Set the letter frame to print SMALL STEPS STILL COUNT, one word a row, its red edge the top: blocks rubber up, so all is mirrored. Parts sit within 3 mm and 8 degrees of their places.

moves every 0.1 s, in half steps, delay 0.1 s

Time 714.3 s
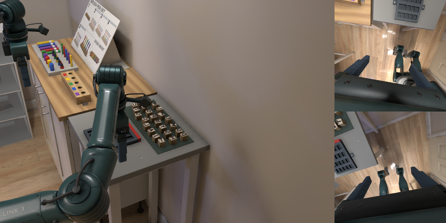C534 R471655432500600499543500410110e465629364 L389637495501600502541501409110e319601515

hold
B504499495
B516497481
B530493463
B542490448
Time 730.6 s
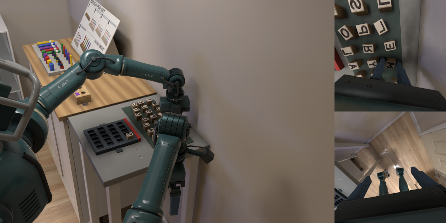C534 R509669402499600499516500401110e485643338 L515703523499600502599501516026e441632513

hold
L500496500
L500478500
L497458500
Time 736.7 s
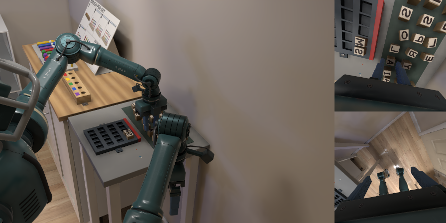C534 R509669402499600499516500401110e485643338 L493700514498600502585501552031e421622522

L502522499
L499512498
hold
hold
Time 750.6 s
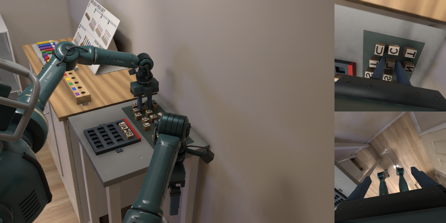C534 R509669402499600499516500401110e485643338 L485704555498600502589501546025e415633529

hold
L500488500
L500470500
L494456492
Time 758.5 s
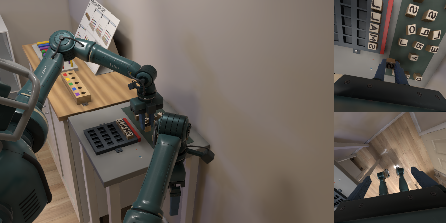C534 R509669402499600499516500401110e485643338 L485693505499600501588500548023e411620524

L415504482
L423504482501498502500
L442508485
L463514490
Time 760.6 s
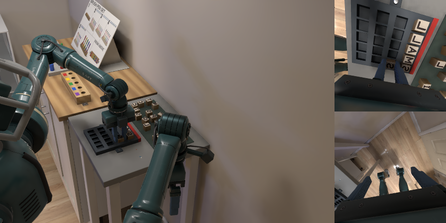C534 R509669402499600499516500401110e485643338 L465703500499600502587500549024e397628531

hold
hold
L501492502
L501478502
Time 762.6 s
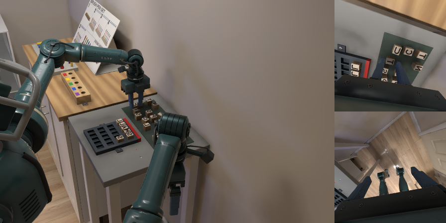C534 R509669402499600499516500401110e485643338 L476698549499600501584501554031e403632532

hold
L500500500500498500500
hold
hold
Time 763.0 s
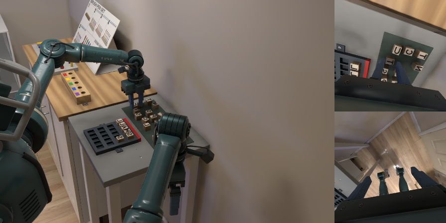C534 R509669402499600499516500401110e485643338 L476698549499600501584500555031e403632532

L500512500
L499524498
L500528500
L503522500
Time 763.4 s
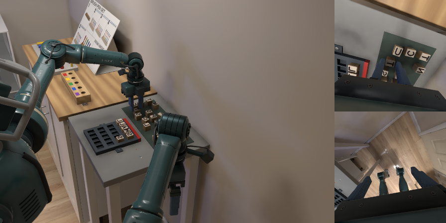C534 R509669402499600499516500401110e485643338 L476702549498600501584501555031e403633532

L500512500
L500502500
hold
hold
L500500500500500500483
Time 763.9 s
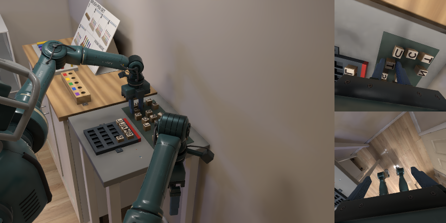C534 R509669402499600499516500401110e485643338 L476704549499600501584501555031e404633532

hold
hold
hold
L500496500
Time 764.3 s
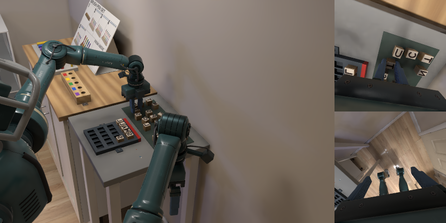C534 R509669402499600499516500401110e485643338 L476704549499600501584501555023e404633532

L502480499
L501462494
L496454481
L487460462
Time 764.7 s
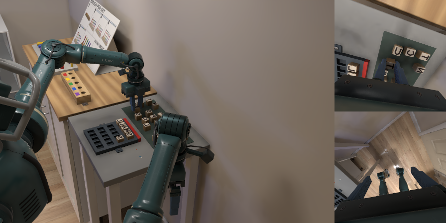C534 R509669402499600499516500401110e485643338 L476698548499600501584500555023e402631531

L479476441501504502500
L473488426e465508506
L471494420498504501500
L470498418
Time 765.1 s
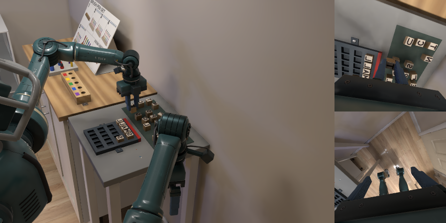C534 R509669402499600499516500401110e485643338 L473693537499600502584500554023e396631532

L470498418498504501500
L472498417
L472500417498504501500
L474502423498504501500
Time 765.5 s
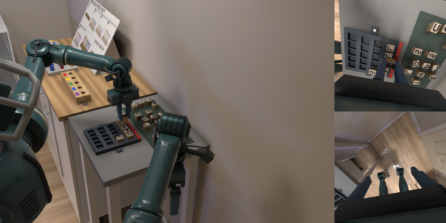C534 R509669402499600499516500401110e485643338 L466693516498600502586500551023e391632532

L480508445
L489514468
L495520486
L498522497500502500500
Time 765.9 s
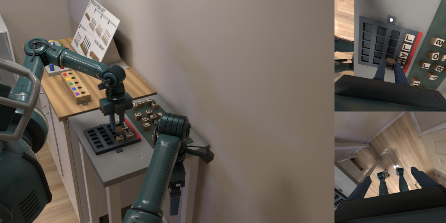C534 R509669402499600499516499401110e485643338 L462695506498600502587501550023e391632532

L500514500
hold
hold
L501508502
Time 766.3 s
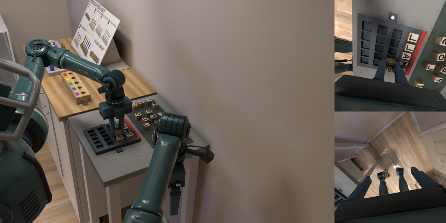C534 R509669402499600499516500401110e485643338 L462697505498600502587501549023e391632533

L500516503
L500518503
L500516500
L500516500
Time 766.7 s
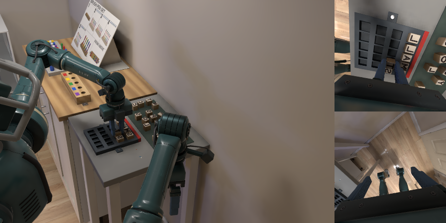C534 R509669402499600499516500401110e485643338 L462701506498600502587501549023e391634533

L500514500
L501512502
hold
L500502500
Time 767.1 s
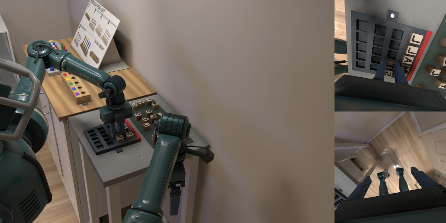C534 R509669402499600499516500401110e485643338 L462703506498600502587501549023e392634533

hold
hold
L500502500500500500515
L500502500500500500508
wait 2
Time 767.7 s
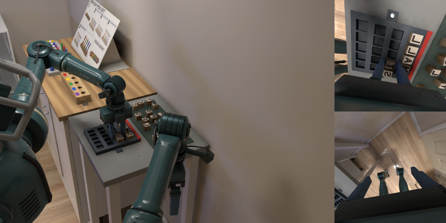C534 R509669402499600499516500401110e485643338 L462703506498600501587501549031e392634533

L500492500
L500478500
L512470506
L530474518
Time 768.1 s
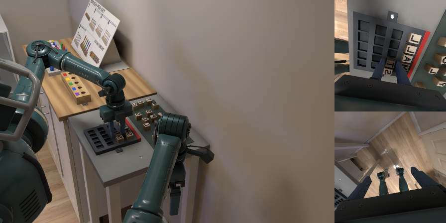C534 R509669402499600499516500401110e485643338 L462700506498600501587501549031e391634533

L554482530500498500500
L579488541500496500500
L592492549500494500500
L597498556499494498500
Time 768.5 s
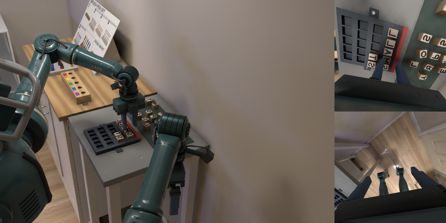C534 R509669402499600499516499401110e485643338 L478696515498600501586501551031e405625528

L595500557
L594500558502496499500
L593500556502494499500
L589498554500494497500
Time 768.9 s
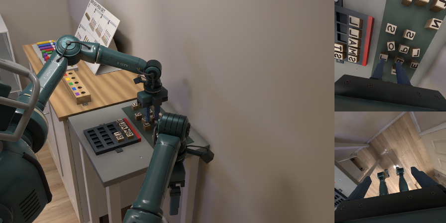C534 R509669402499600499516499401110e485643338 L499696527497600501584502554031e425625521

L573500546
L549506531502498499500
L526508516
L510508507
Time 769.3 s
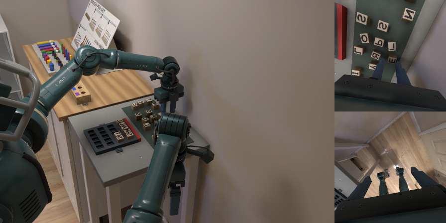C534 R509669402499600499516499401110e485643338 L511697534498600501583501556031e438631516

L501506504
hold
hold
hold
L498512501
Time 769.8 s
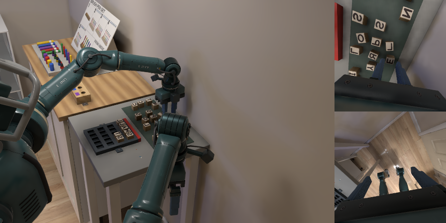C534 R509669402499600499516500401110e485643338 L511698535498600501583501556031e438631516

L498526501
L498528501
L500522500
L500512500
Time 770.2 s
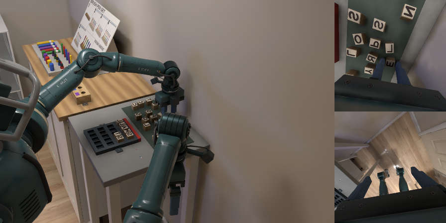C534 R509669402499600499516500401110e485643338 L511702535498600501583501556031e438633516

hold
hold
L500500500500500500483
hold
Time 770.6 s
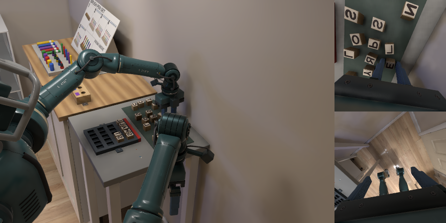C534 R509669402499600499516500401110e485643338 L511704535498600501583501556031e438633517

hold
hold
L500498500
L500480500
L496458498
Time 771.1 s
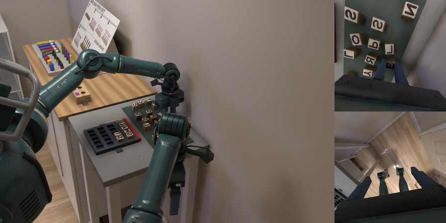C534 R509669402499600499516500401110e485643338 L511704535498600501583501556023e438633517

L480452490500502500500
L459458481
L431472469498502501500e421468535
L407484461498504501500e400476543
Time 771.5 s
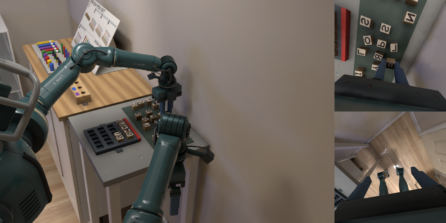C534 R509669402499600499516500401110e485643338 L504694532499600502583500555023e427626521

L400494457500504500500e398488540
L400498454498504501500
L400500454500504503500
L401502456500504503500
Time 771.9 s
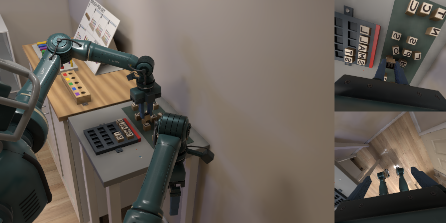C534 R509669402499600499516500401110e485643338 L483692522499600501585500552023e404625528

L402502457498504501500
L409502462498504501500
L433508472e444564521
L459516481500502503500e473556514
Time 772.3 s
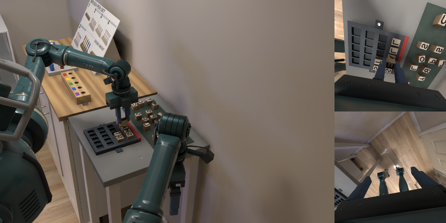C534 R509669402499600499516500401110e485643338 L463693513500600501587500550023e387638534

L480522492
L493524497
hold
L500504500
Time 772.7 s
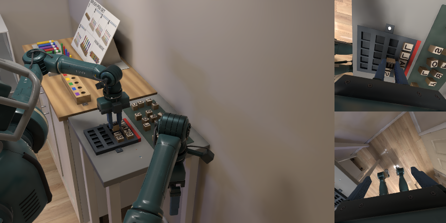C534 R509669402499600499516500401110e485643338 L459697511498600501587501549023e386643535

L500500500
hold
L500502500
L500510500
L497518500
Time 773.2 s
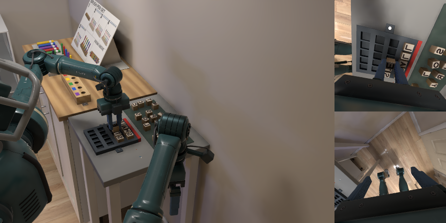C534 R509669402499600499516500401110e485643338 L459698511499600501587501549023e386644535

L497518500
L500514500
L500514500
L498514501
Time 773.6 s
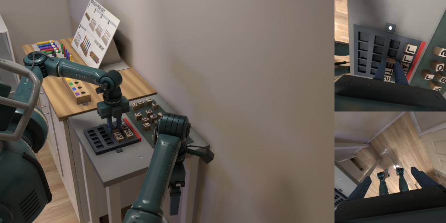C534 R509669402499600499516500401110e485643338 L459701511499600501587501549023e386646536

L500510500
L500506500
hold
hold
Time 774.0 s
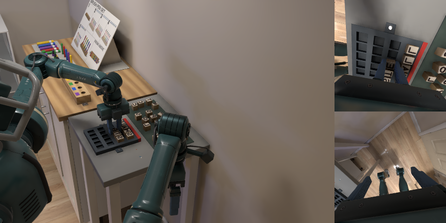C534 R509669402499600499516500401110e485643338 L459703511499600501587501549023e386647536

L500502500500500500515
L500502500500500500508
hold
hold
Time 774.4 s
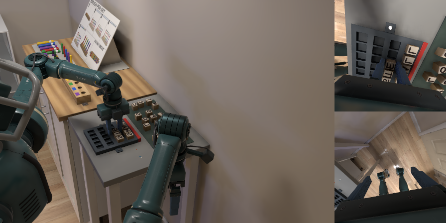C534 R509669402499600499516500401110e485643338 L459703511499600501587501549031e386647536

L500498500
L500486500
L502472503500498500500
L507470520500486500500
L512476541500468500500
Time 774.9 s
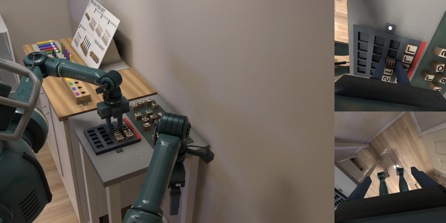C534 R509669402499600499516500401110e485643338 L459699512499600501586501551031e386645536

L520484565500446500500
L527492582501428502500
L530498592501418502500
L530500592500418500500
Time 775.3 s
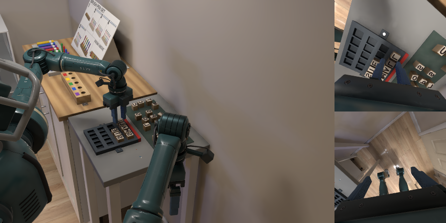C534 R509669402499600499516500401110e485643338 L464697528497600500555501583031e388639534

L530500589502420499500
L530500589502418499500
L531500587502418499500
L529502580502422499500
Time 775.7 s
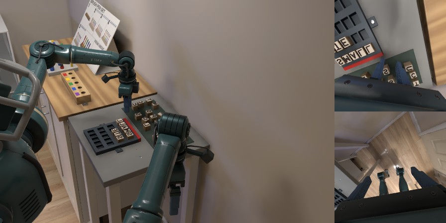C534 R509669402499600499516500401110e485643338 L469696546498600499503501600031e395633533

L522506561502442499500
L513508535502466499500
L505508516500484500500
L501508504
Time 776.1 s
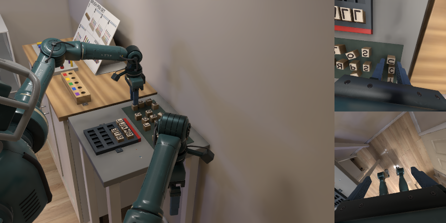C534 R509669402499600499516499401110e485643338 L474698560498600498460501592031e404631531

hold
hold
hold
L499510498502498499500
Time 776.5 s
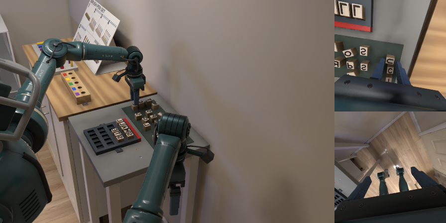C534 R509669402499600499516500401110e485643338 L474699561498600498458501591031e404631531

L499522498500496500500
L499524498
L497520500
L497512500
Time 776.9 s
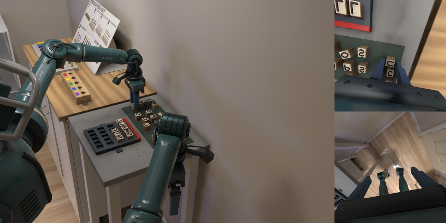C534 R509669402499600499516500401110e485643338 L473702560498600498457501590031e404632531

hold
hold
hold
L500500500500500500483
hold
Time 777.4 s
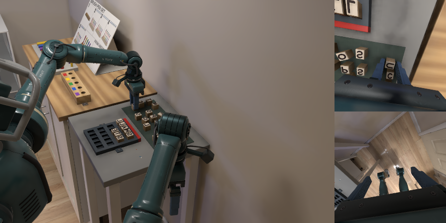C534 R509669402499600499516500401110e485643338 L473704560498600498457501590031e404633532

hold
hold
L500488500
L500468500
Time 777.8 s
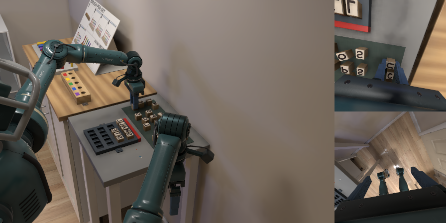C534 R509669402499600499516500401110e485643338 L473703560498600498457501590023e404632532

L495456489502506499500
L480456470500518500500
L468466446500536500500e444508508
L457482427500554500500e433528514
